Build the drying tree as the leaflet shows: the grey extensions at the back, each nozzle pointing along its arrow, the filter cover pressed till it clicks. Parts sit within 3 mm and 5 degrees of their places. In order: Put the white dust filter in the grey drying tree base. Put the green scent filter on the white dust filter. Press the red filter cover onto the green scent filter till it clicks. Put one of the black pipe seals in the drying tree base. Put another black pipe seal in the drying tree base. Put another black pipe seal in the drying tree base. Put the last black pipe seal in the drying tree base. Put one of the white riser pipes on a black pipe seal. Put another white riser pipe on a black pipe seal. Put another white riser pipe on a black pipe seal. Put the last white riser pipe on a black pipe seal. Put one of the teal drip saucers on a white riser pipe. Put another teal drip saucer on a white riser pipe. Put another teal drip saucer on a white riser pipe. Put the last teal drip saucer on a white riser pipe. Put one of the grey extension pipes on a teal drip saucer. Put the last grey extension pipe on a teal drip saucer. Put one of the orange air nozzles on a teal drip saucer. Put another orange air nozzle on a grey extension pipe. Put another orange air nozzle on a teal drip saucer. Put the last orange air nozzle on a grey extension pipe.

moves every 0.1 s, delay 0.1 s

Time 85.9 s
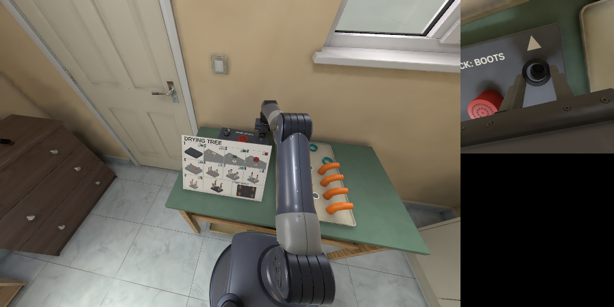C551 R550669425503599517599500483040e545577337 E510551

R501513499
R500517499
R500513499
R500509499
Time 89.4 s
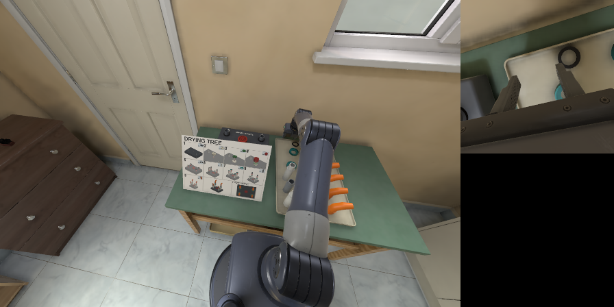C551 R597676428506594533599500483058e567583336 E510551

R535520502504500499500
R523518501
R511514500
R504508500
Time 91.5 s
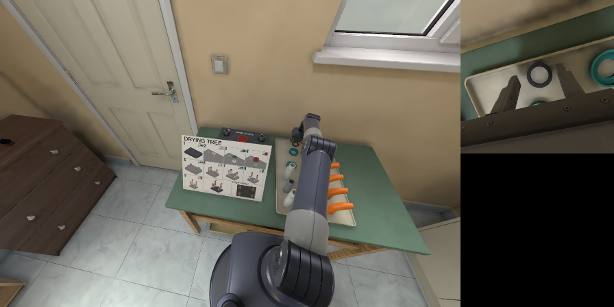C551 R610687428505596526599500483058e576603338 E510551

hold
hold
hold
hold
R500501500
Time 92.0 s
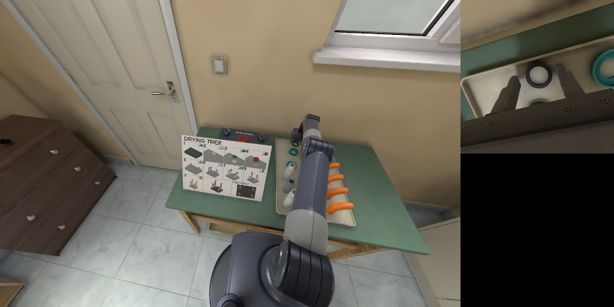C551 R610688428504597526599500483058e576605338 E510551

R500503500
R500505499
R500505499
R500504499
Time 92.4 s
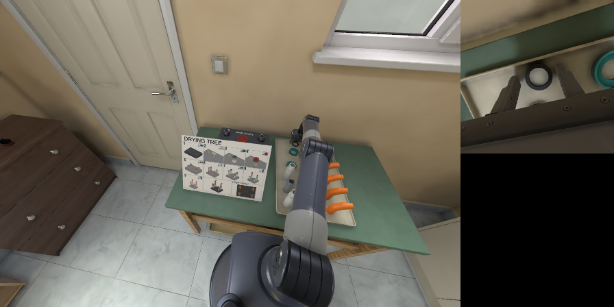C551 R610690428504597526599500483058e576607338 E510551

hold
R500499499
R500499499500500500478
hold
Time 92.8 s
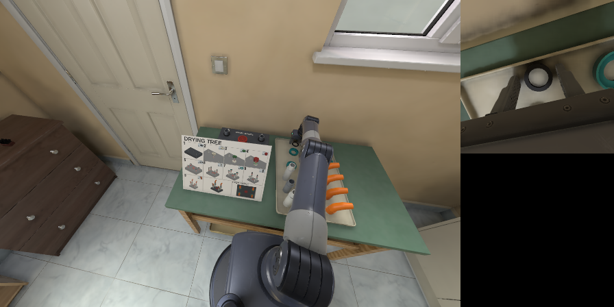C551 R611690428504597526599500483058e576608338 E510551

hold
hold
hold
hold
R500499499500500500493
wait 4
R498490497
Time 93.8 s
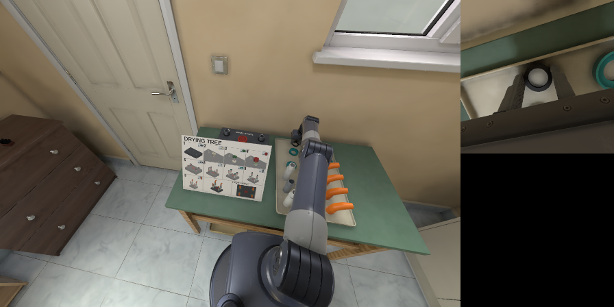C551 R611691428504597525599500483043e577608338 E510551

R497481493500501500500
R492478482500504500500
R488482471500507500500
R482483465500509500500
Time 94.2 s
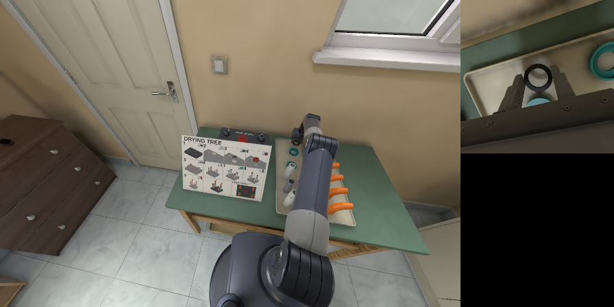C551 R609685425505597526598500480043e575596337 E510551

R476486460499511500500
R471487459499513500500
R468487464499514500500
R465487470499514500500
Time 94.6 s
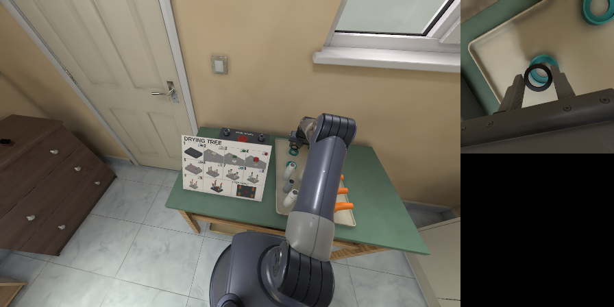C551 R599678409510596525593500464043e569571330 E510551

R463488475499514500500
R461488482499514501500
R458488488500513501500
R455487494500513500500
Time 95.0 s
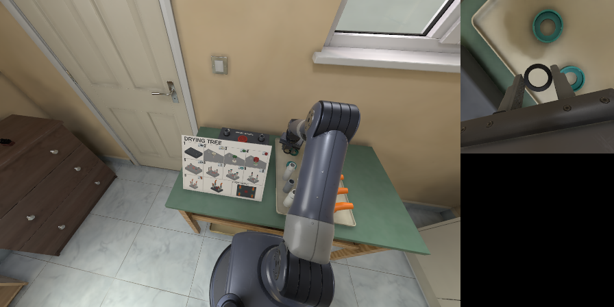C551 R583673399514597522584500445043e559559324 E510551

R453486500500514500500
R454488506500513500500
R457489510500511500500
R465491510500508501500
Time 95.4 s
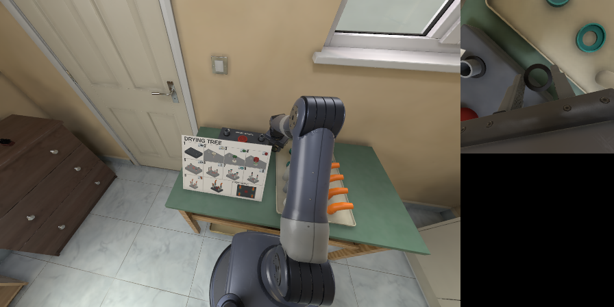C551 R563667399519596518571499430043e547555323 E510551

R475493508500505501500
R486496504500503500500
R494498501
R499499499500500500504
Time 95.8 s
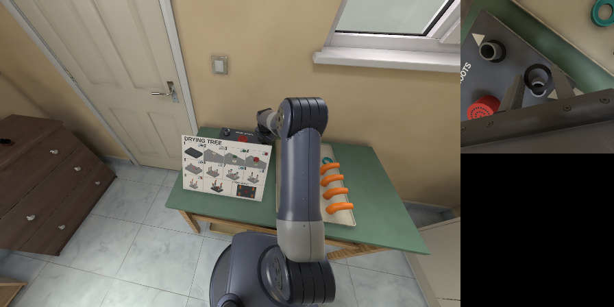C551 R551664403520597516564499424043e541557324 E510551

hold
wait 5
R501499499
R502499499
hold
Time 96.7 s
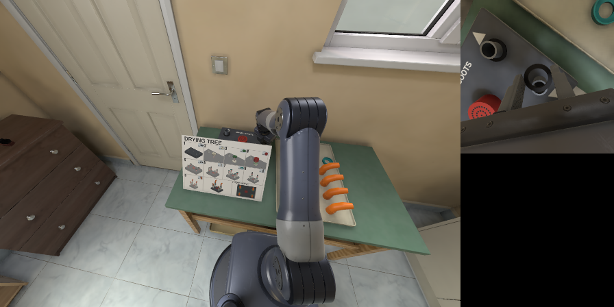C551 R551664403520597516564499424043e540557324 E510551

hold
hold
R496501497
R492502495
R489503493
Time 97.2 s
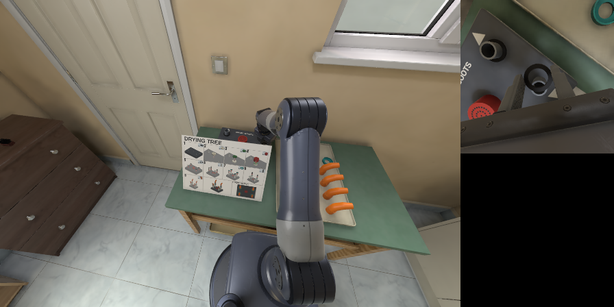C551 R551665402520597516564499424043e540557324 E510551

R488505493
R491505495
R495505496
R498505498500500501500
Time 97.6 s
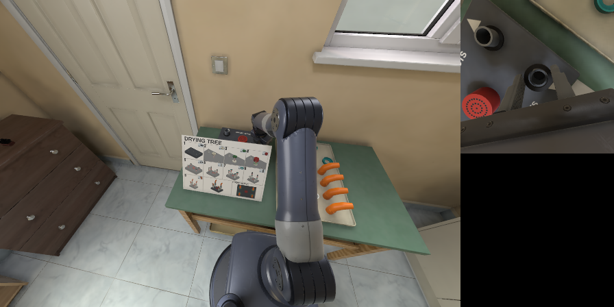C551 R546667400521596516564499424043e538557324 E510551

R499504499
R500506499
R501509499
R501512499
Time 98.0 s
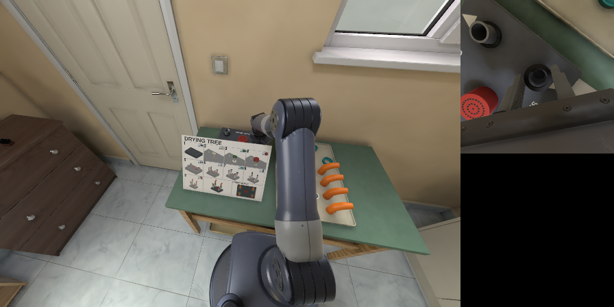C551 R545670400520597516564500424043e537558325 E510551

R501514499
R500513499
R500509499
R500504499
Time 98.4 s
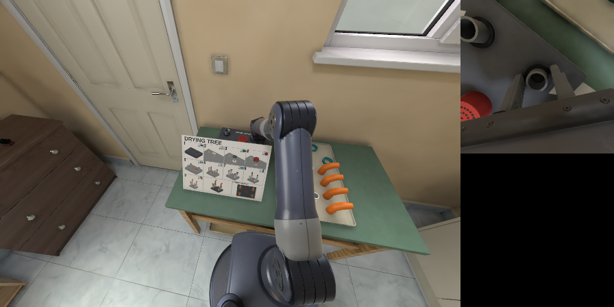C551 R545676400520597516564500424043e537561328 E510551

hold
hold
R501499499500500500514
hold
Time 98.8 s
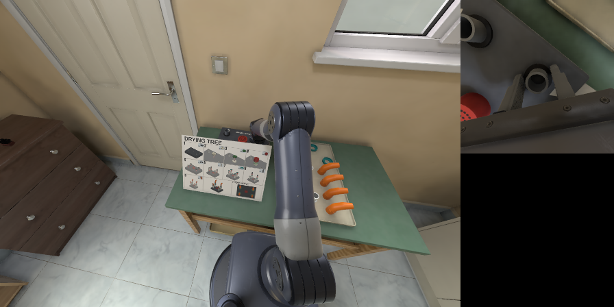C551 R545677400520597516564500424043e537562328 E510551

hold
hold
hold
hold
R500489499
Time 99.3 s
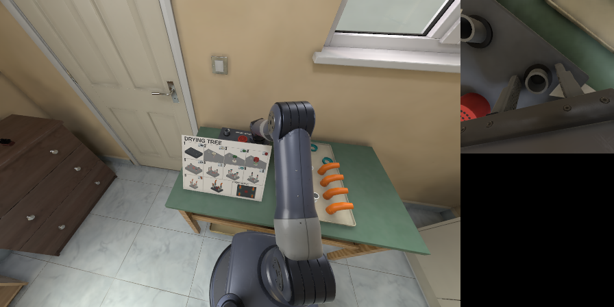C551 R545677400520597516564500424057e537562328 E510551

R500477499
R500464499501500500500
R501456499501500500495
R502453498
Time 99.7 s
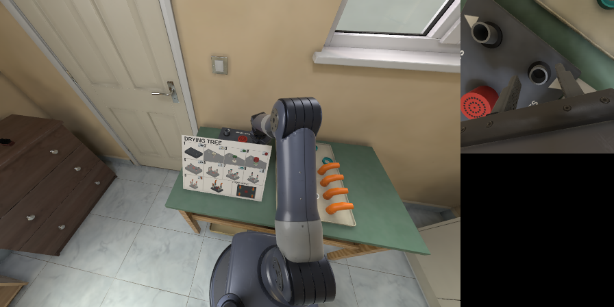C551 R545666400520597517564500424057e537557324 E510551

R503457496500498500500
R508465492500489499500
R513472487501480499500
R517480483502474499500
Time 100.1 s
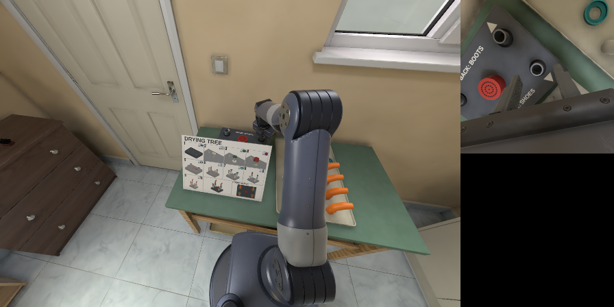C551 R548648398518596520573500432052e539548315 E510551

R518489481502472498500
R518495481503472498500
R517499481503472499500
R516502482502472499500
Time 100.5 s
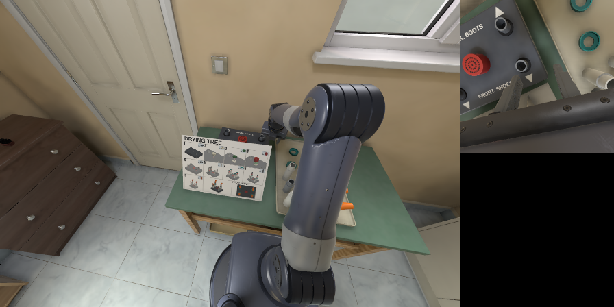C550 R555644390510595530594500467052e544539305 E510551

R516503483502472499500
R515503483503472500500
R514504483503471500500
R514505483503471500500
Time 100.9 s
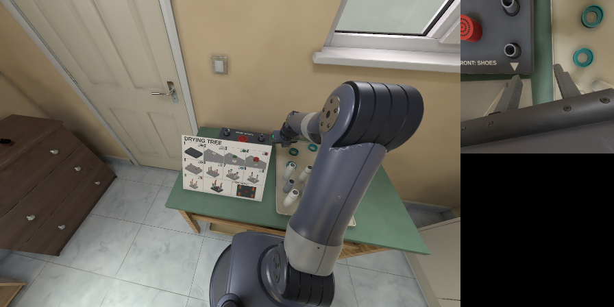C550 R562646383497594535600500509052e550536299 E510551

R514506482503471501500
R515506481502471501500
R515505481502471501500
R516506480503472501500
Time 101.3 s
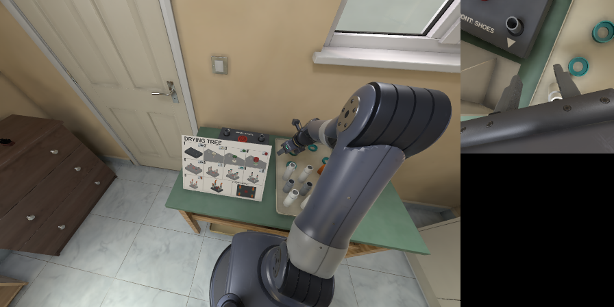C550 R568648375480592533586500550052e557536297 E510551

R517507479503472502500
R516509478502474502500
R515510481501478501500
R511512486500484501500
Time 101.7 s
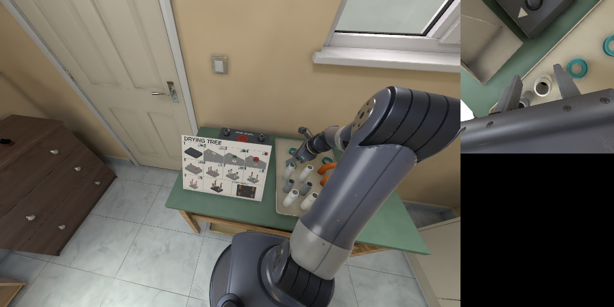C550 R575652366465590526560500580052e565538298 E510551

R506512492500491501500
R502507496500496500500
hold
hold
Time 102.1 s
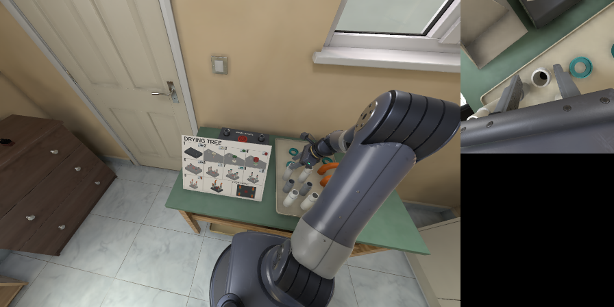C550 R577656363461590522550500587052e569541300 E510551

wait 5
R500507500
R500515500
R500523500
R501527501
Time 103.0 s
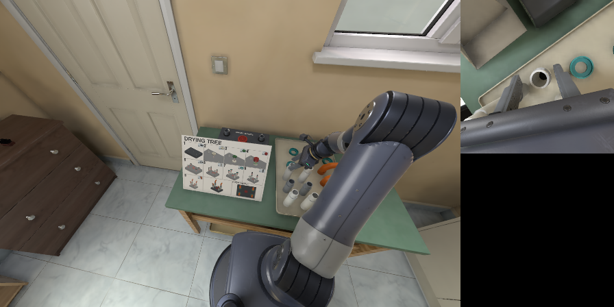C550 R577659363462590521550501587052e570543302 E510551

R501527500
R501523499
R500518499
R500511500
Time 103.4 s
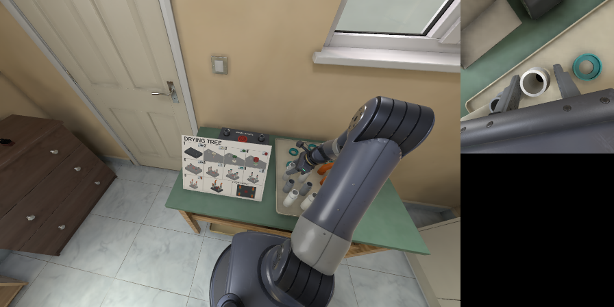C550 R577671363462590521550501587052e574549308 E510551

R500505500
hold
hold
R500499499500500500460
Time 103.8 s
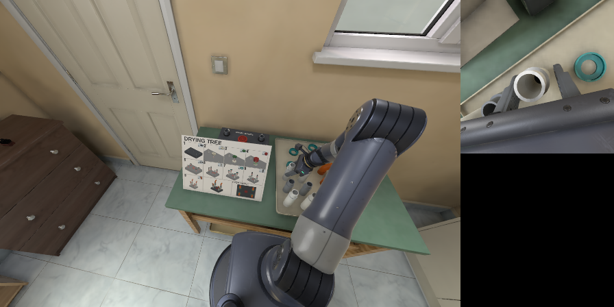C550 R577674364462590522550500587052e575551310 E510551

R500499499500500500460
R500499499500500500460
R500499499500500500460
R500499499500500500490
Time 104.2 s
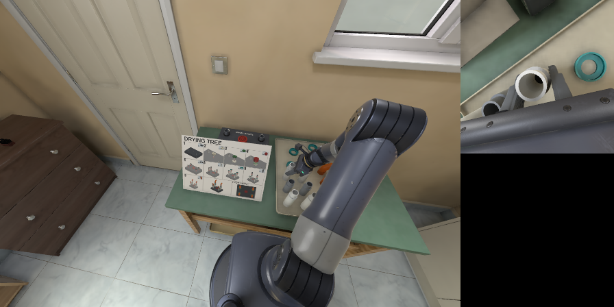C550 R577674363462590521550500587038e575551310 E510551

R500499499500500500490
R500500499501500500490
hold
R500499499500500500500
hold
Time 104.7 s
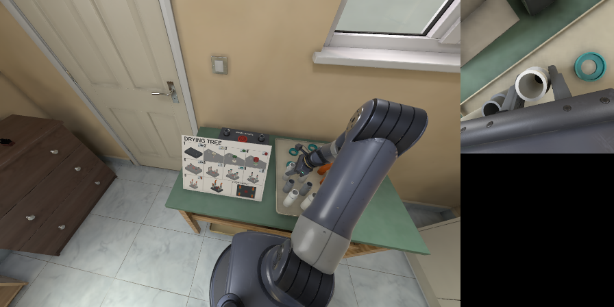C550 R577674363462590522550500587037e575551310 E510551

hold
hold
hold
R499489500
R499477501
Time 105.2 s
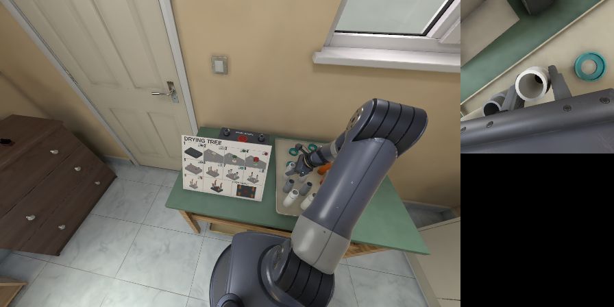C551 R577673363462590522550500587037e575551310 E510551

R495466504500501500500
R488460510500504500500
R479461519500507500500
R471466526500509500500
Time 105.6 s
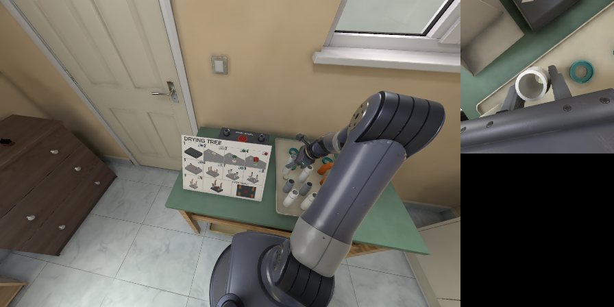C550 R574659367463590523553500585037e569544304 E510551

R466473531500511500500
R464478534501512500500
R462483535501513501500
R463486535500514501500
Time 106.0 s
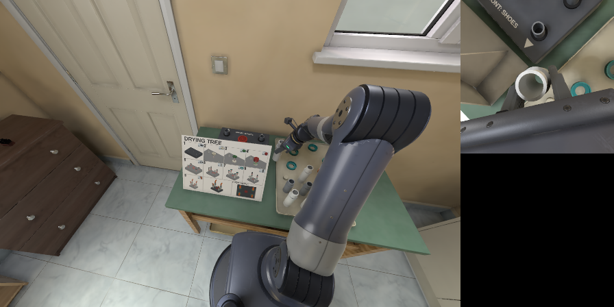C550 R559647381468590529567500574037e559539302 E510551

R463488536500514500500
R462489536501514500500
R461489535501515501500
R462489535500515501500
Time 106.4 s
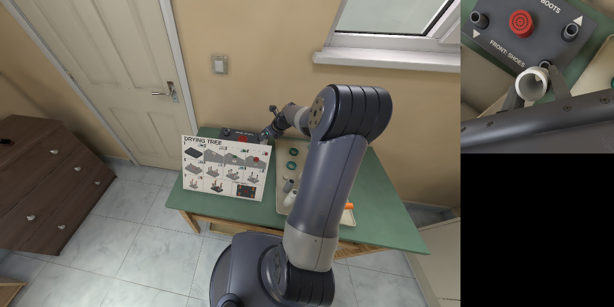C550 R542643397475590535581500558037e549541306 E510551

R463490536500515500500
R462490536501515500500
R462490535501514500500
R462492536501513501500
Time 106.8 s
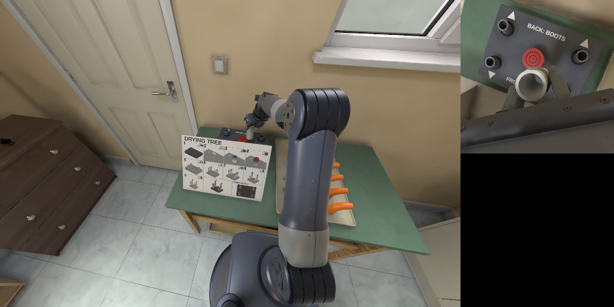C551 R525639414483590540592500539037e540546313 E510551

R463498535500512501500
R464504533500511500500
R470513528501509500500
R478520520501506500500
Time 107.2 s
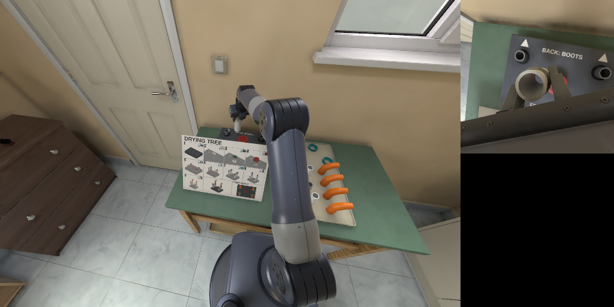C551 R509639429491590542598500522037e530557323 E510551

R488520511501503500500
R495516504
R500508500
hold
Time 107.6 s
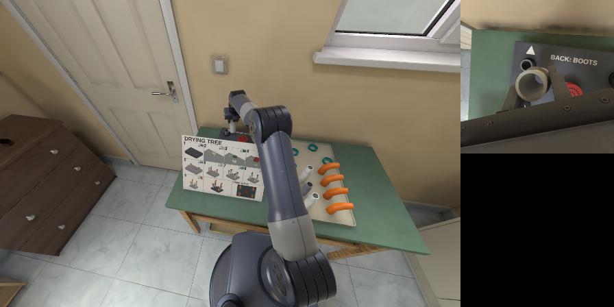C551 R504648434492590543598500518037e526566329 E510551

hold
R501499499
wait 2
R502499499
hold
R502498498
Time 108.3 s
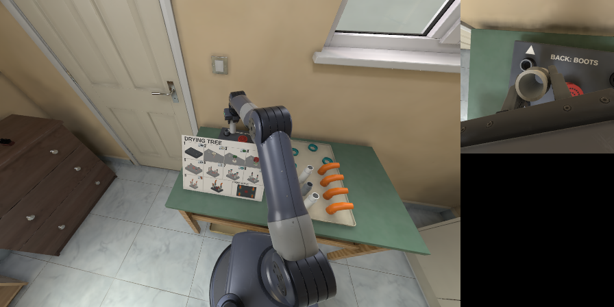C551 R504648434492590543598500518037e526567330 E510551

R501498498
hold
hold
R494500504
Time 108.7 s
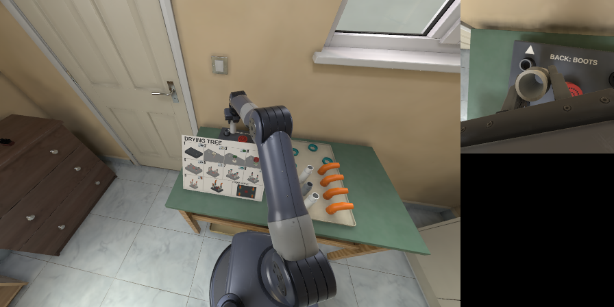C551 R505648434492590543598500518037e526566330 E510551

R486502509
R481504512
R481504513
R486504510
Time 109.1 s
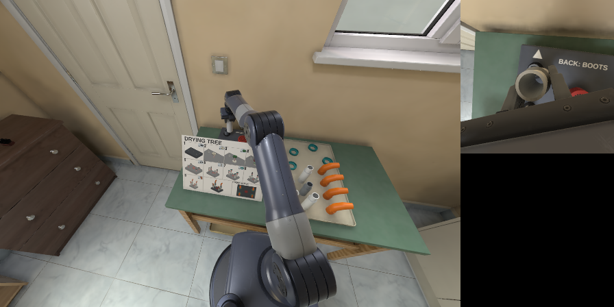C551 R498650438492590543598500518037e523572332 E510551

R491504506
R496503502
R499504500
R500506499
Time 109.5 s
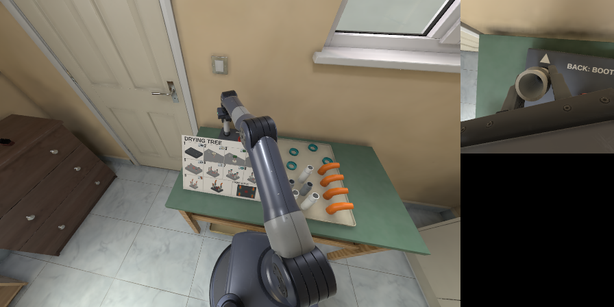C551 R495652441492590543598500518037e520579335 E510551

R501508499500500501500
R501510499
R501512499
R500510499
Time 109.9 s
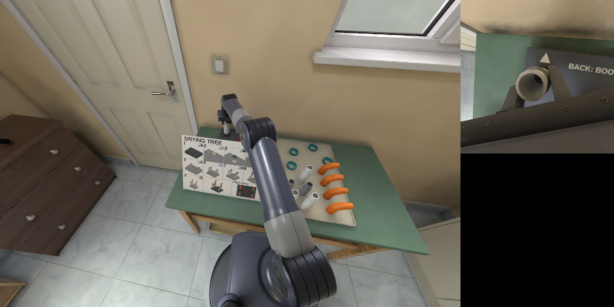C551 R495657441492590543598500518037e520581336 E510551

R501507499
R501503499
hold
hold
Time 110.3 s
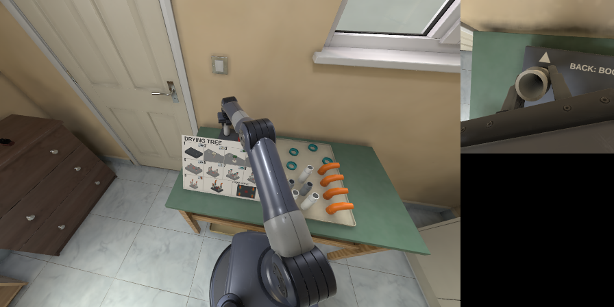C551 R495659441492590543598500518037e520582336 E510551

R500500499500500500515
R500500499500500500513
hold
hold
hold
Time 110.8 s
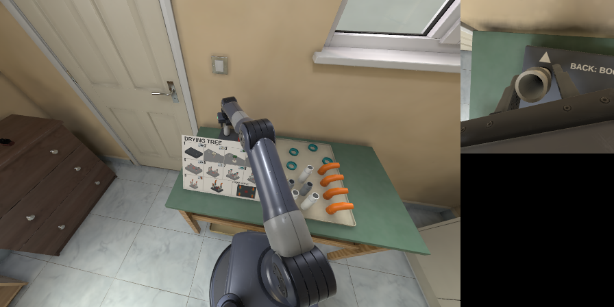C551 R495660441492590543598500518050e520582337 E510551

hold
R501488499
R501475498
R502461498
R504454497
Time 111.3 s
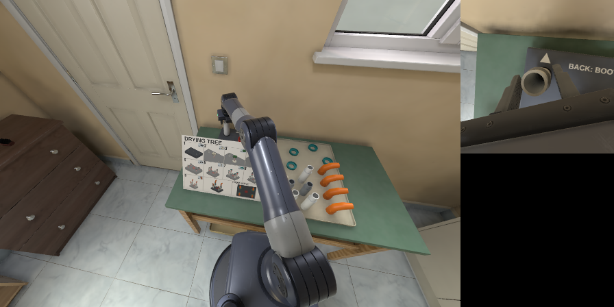C551 R495653441492590543598500518050e520580336 E510551

R513455492499501500500
R523462486498502499505
R534473479497502499500
R542482473497503500500
